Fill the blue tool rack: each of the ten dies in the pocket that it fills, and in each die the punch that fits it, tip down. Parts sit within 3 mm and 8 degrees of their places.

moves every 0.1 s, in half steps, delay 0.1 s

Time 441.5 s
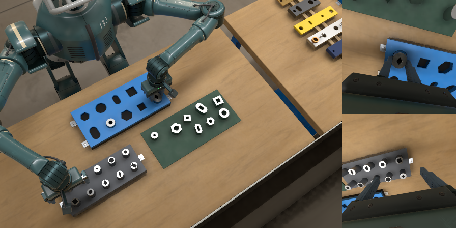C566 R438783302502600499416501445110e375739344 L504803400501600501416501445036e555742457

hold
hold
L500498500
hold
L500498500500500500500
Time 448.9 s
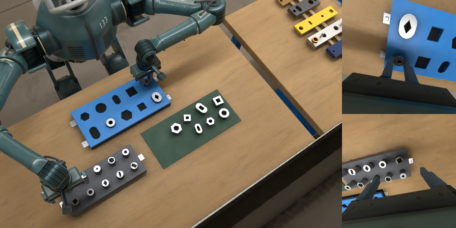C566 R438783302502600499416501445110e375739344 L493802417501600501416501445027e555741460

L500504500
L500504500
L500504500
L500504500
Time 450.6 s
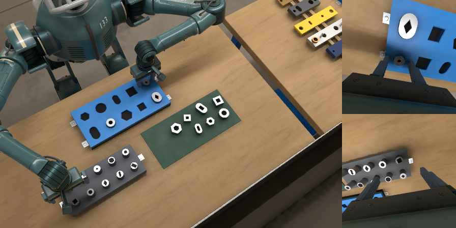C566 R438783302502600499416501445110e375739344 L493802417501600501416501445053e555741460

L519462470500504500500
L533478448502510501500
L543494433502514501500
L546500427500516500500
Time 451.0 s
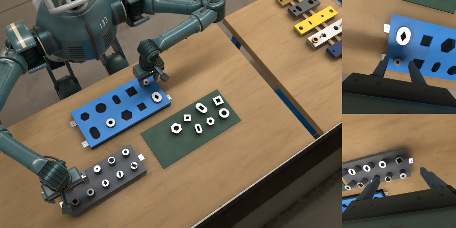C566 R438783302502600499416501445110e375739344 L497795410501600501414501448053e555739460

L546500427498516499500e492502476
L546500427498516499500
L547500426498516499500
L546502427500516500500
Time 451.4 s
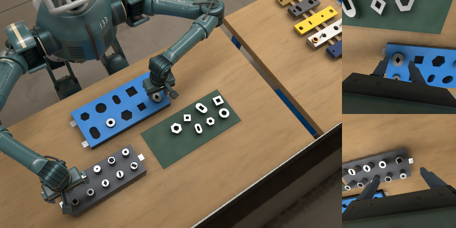C566 R438783302502600499416501445110e375739344 L507795395501600501409501459053e553740455

L548502429500516500500
L548502429498516499500
L545508429498514499500
L542516430498514499500e479506458
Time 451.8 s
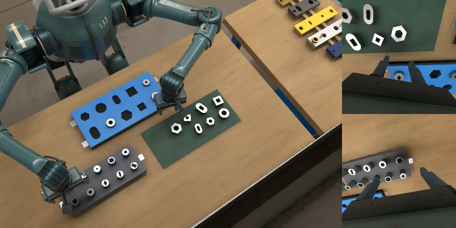C566 R438783302502600499416501445110e375739344 L517796380500600501405501470053e551742448

L533532448498510499500
L517550473
L505552492
L501538498
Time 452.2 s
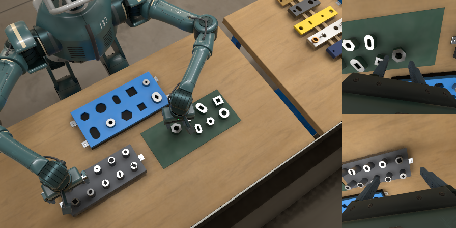C566 R438783302502600499416501445110e375739344 L523802369501600501403501477053e548745441

L500520500
hold
hold
hold
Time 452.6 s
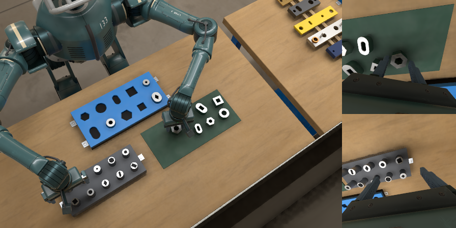C566 R438783302502600499416501445110e375739344 L524808369501600501403501476053e548748441

L500500500500500500460
L500500500500500500460
L500500500500500500460
L500500500500500500460
L498500499500500500490
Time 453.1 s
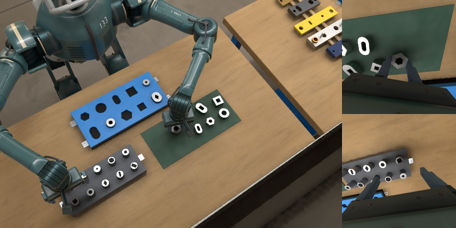C566 R438783302502600499416501445110e375739344 L524808369501600500403501476040e548748441

L498500499500500500490
L498500499500500500490
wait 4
L500490500
L500478500
L500456500
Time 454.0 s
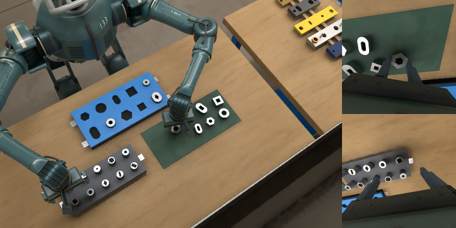C566 R438783302502600499416501445110e375739344 L524807369501600501403501476040e548748441

L494440501500502500500
L474442507500504500500
L446454513500506500500
L426476519500508500500
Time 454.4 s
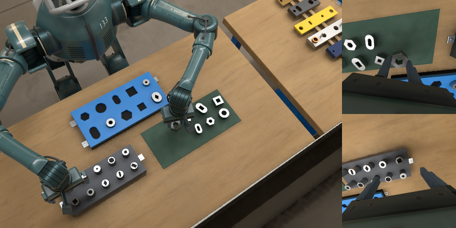C566 R438783302502600499416501445110e375739344 L521797369501600500403501478040e547743441

L416490520500510500500
L415498522500510500500e486488481
L415500522500510500500
L414500523502510501500
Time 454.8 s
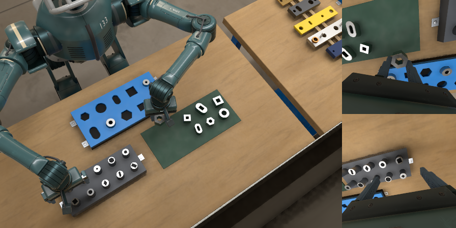C566 R438783302502600499416501445110e375739344 L505794374502600500401502484040e545740438

L412500522502508501500
L413498521500508500500
L416500520500510500500
L430512517
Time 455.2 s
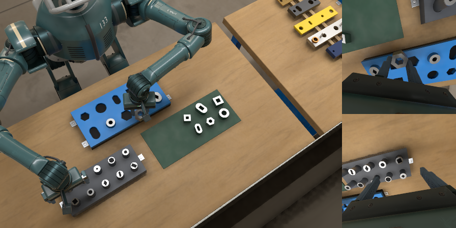C566 R438783302502600499416501445110e375739344 L486794379502600501400502491040e540739432

L449526513499504502500e481504478
L475530506
L492522502
L500512500
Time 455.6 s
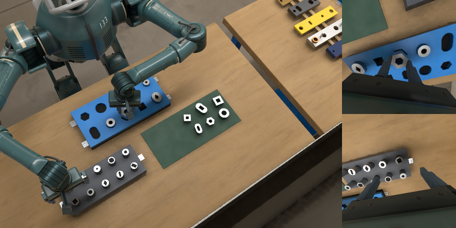C566 R438783302502600499416501445110e375739344 L475798381501600500400501494040e536739427

hold
hold
L500498500
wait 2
L499500502
L499502502
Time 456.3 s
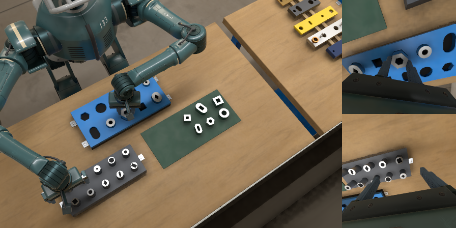C566 R438783302502600499416501445110e375739344 L475800381501600500400501494040e536740427

L500504500
L500504500
L498504499
L497506501
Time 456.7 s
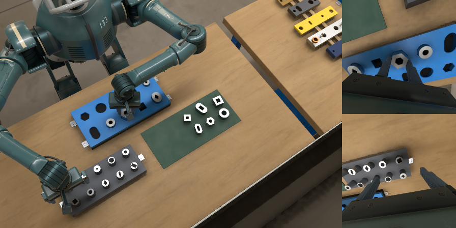C566 R438783302502600499416501445110e375739344 L475801381501600500400501494040e536741427

L500506500
L500506500
L500496500
hold
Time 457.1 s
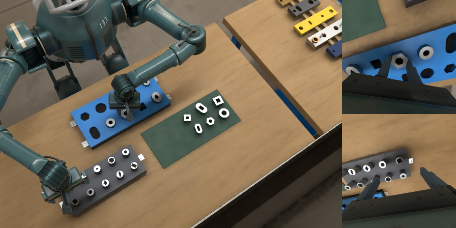C566 R438783302502600499416501445110e375739344 L475802381501600500400501494040e536741427

hold
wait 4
L500498500500498500500
L500500500
L500502500
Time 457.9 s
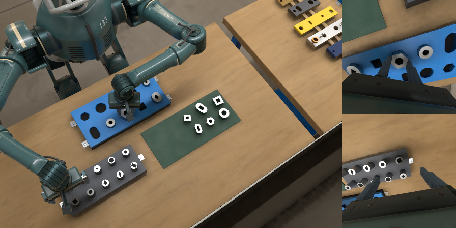C566 R438783302502600499416501445110e375739344 L475801382501600500400501493040e536741427

L500504500
L500504500
L500504500
L500504500
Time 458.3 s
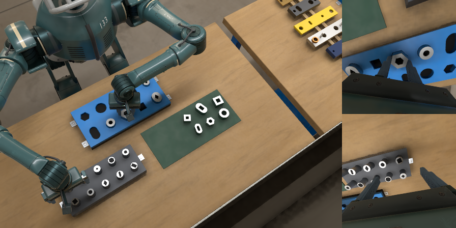C566 R438783302502600499416501445110e375739344 L475802382501600500400501493040e536741427

hold
L498502499
L498502499
L500502500
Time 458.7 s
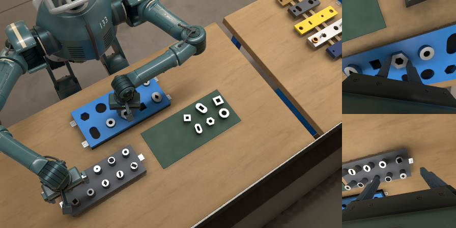C566 R438783302502600499416501445110e375739344 L475803382501600500400501493040e536742427

hold
L500500500
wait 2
L500500500500500500514
L500500500500500500509
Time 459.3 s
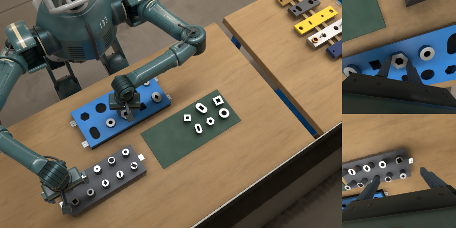C566 R438783302502600499416501445110e375739344 L475803382501600500400501493040e536742427

hold
hold
L500496500
L500488500
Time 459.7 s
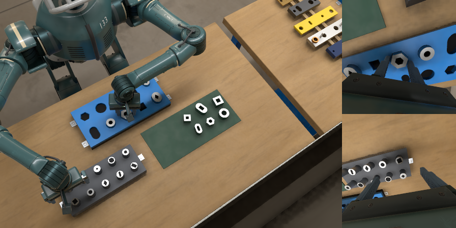C566 R438783302502600499416501445110e375739344 L475803381501600500400501493049e536742427

L504474500
L517460499
L537460498
L565478499
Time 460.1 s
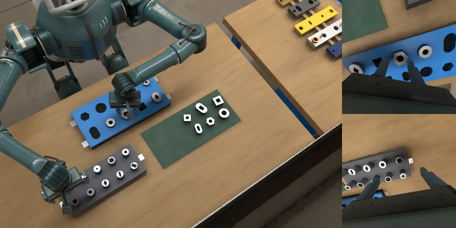C566 R438783302502600499416501445110e375739344 L476798381501600500400501493049e537740428

L582494498
L589500498
L588500496
L588500496501502498500
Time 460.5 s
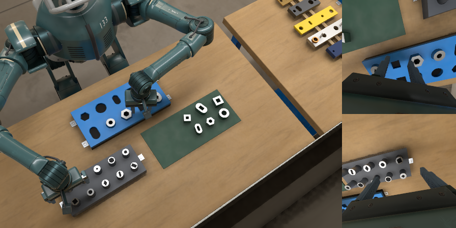C566 R438783302502600499416501445110e375739344 L492795381501600500400501493049e544740437

L589500498
L590500500e524502541
L590500500
L588500499
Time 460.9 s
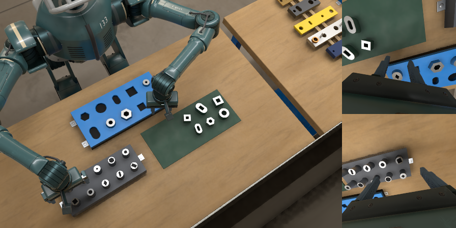C566 R438783302502600499416501445110e375739344 L511795381501600501400501494049e550742446

L587506498
L584512499
L568528501
L539548499
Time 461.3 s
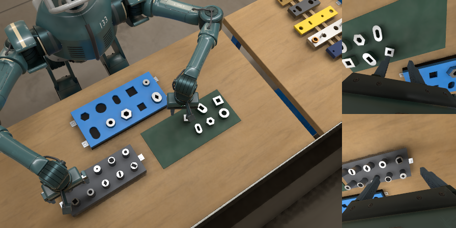C566 R438783302502600499416501445110e375739344 L529797380501600501400501494049e553744452

L513554499
L503542499
L500524500
hold
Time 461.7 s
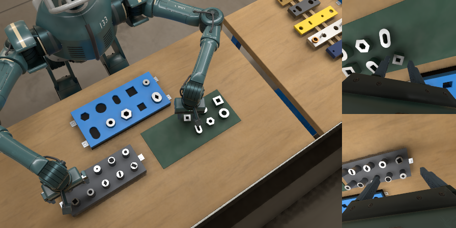C566 R438783302502600499416501445110e375739344 L534806380501600501400501494049e554748453

hold
hold
L500500500500500500460
L500500500500500500460
L500500500500500500460
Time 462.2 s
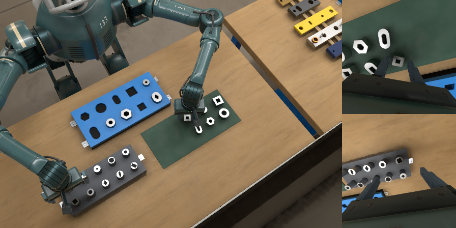C566 R438783302502600499416501445110e375739344 L534807380502600501400502494047e554749453

L500500500500500500462
hold
hold
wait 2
L500492500
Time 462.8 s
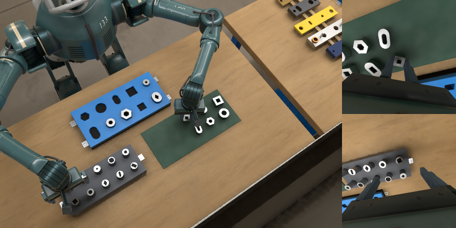C566 R438783302502600499416501445110e375739344 L534807380502600501400502494028e554749453

L500480500
L500460500
L498444503e496470502
L479442508500490500500
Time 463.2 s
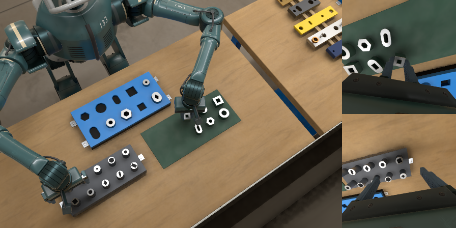C566 R438783302502600499416501445110e375739344 L534802380502600500400502494028e554747453

L455452511500480500500
L434470515500474500500
L423488517502474501500
L418498517502474501500
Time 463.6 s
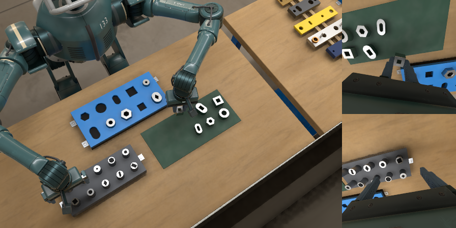C566 R438783302503600499416501445110e375740344 L524793383502600501402502480028e553742453

L418500517499472502500
L420500518499472502500
L419500519499474502500
L419498519500474500500
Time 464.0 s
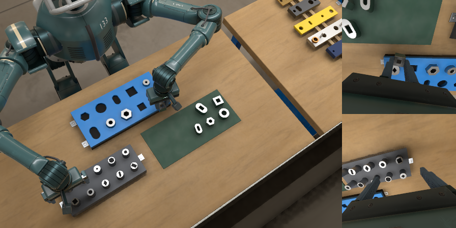C566 R438783302502600499416501445110e375740344 L507793386501600501408501461028e551740449

L422502519500474500500e482482469
L436514514502480501500
L453528510501488503500
L475530506
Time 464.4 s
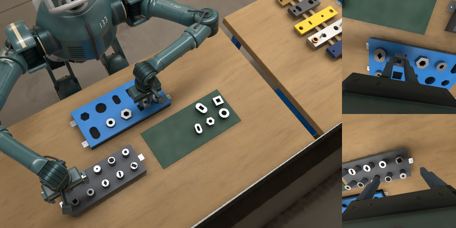C566 R437783302502600499416501445110e375739344 L492795390501600501415501447028e547737443

L492522502500498500500
L500512500
hold
hold
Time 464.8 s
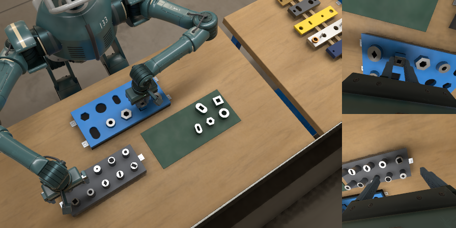C566 R438783302502600499416501445110e375739344 L490800390501600501416501445028e547740441

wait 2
L498500499
L497502501
hold
L499504502
L500504500
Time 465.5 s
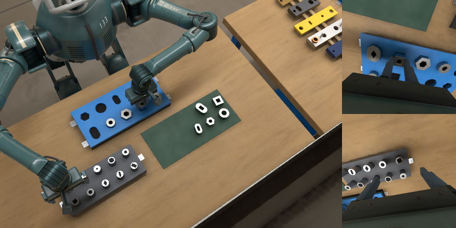C566 R438783302502600499416501445110e375739344 L490800390501600501416501445028e547740441

L500506500
L501506498
L501506498
L500506500
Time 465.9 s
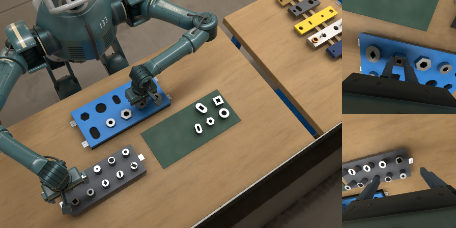C566 R438783302502600499416501445110e375739344 L490801390501600501416501445028e547741441

L500506500
L500506500
L500504500
L501504498
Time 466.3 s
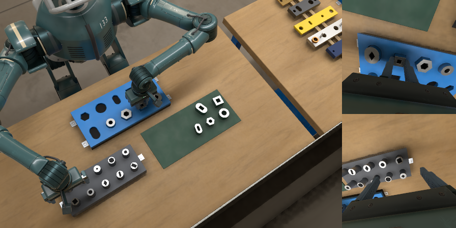C566 R438783302502600499416501445110e375739344 L490803390501600501416501446028e547741441

hold
L501502498
hold
hold
L501500498498500499515
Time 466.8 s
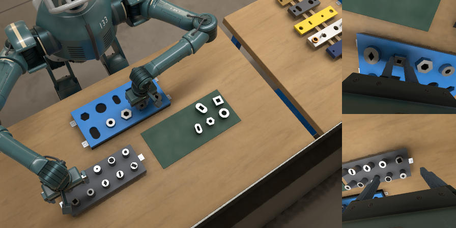C566 R438783302502600499416501445110e375739344 L490803390501600501416501445028e547742440

L501500498498500499510
hold
hold
hold
L499492502
